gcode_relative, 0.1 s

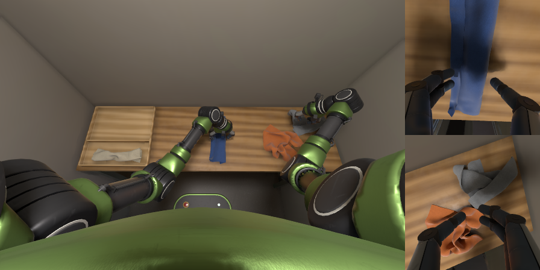R 524 -519 143, 13 -17 -98, -27 -95 13, 23, tips 0 -21 146, 12 19 147, -12 19 147. L 470 -100 49, -1 0 -100, -5 -100 0, 64, tips 0 41 146, 12 -40 146, -12 -40 146. Base. Head 0 66. Camera 94 -2 918, 41 0 -91, 0 -100 0

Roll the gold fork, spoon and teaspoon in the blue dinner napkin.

T1 G91 G1 X0.0 Y0.0 Z0.0 A0.0 B0.0 C0.0 S22.7
T2 G91 G1 X0.5 Y-0.2 Z-2.5 A0.0 B0.0 C0.0 S64.2
